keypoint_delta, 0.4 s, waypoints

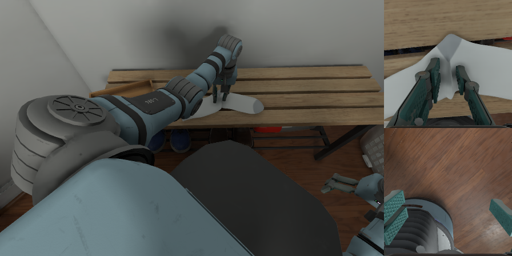R 445 589 91, 0 100 0, 72 0 -69, 120. L 109 605 500, 0 100 0, 100 0 -8, 25. Camera 1079, -1 86 50, 100 1 0

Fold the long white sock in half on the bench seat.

R500500501 L499504496483500502517500499
